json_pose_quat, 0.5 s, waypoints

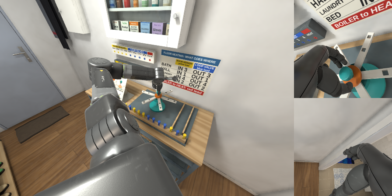R 539 -175 610, -1 0 -100, 100 0 -1, 96, tips 15 -12 123, 21 106 124, 4 106 125, -13 107 122, -28 104 102. L 373 599 173, 0 -1 -100, -51 -86 0, 43, tips 15 -18 125, 24 -75 125, 7 -76 125, -10 -40 66, -22 -40 59. Base. Head 65 40. Camera 26 79 638, 32 69 -65, 90 -43 0
{"right": {"position": [0.539, -0.175, 0.610], "rotation": [0.002, -0.706, -0.708, 0.002], "gripper": 0.096, "thumb": [0.015, -0.012, 0.123], "index": [0.021, 0.106, 0.124], "middle": [0.004, 0.106, 0.125], "ring": [-0.013, 0.107, 0.122], "little": [-0.028, 0.104, 0.102]}, "left": {"position": [0.373, 0.599, 0.173], "rotation": [0.003, 0.964, -0.267, 0.001], "gripper": 0.043, "thumb": [0.015, -0.018, 0.125], "index": [0.024, -0.075, 0.125], "middle": [0.007, -0.076, 0.125], "ring": [-0.010, -0.040, 0.066], "little": [-0.022, -0.040, 0.059]}, "base": [0.000, 0.000, 0.000], "head": [1.131, 0.706]}

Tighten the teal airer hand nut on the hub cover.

{"right": {"position": [0.541, -0.176, 0.609]}, "left": {"position": [0.374, 0.599, 0.173], "rotation": [0.002, 0.977, 0.212, -0.001], "gripper": 0.033, "thumb": [0.015, -0.023, 0.125], "index": [0.024, -0.070, 0.125], "middle": [0.007, -0.071, 0.125]}}
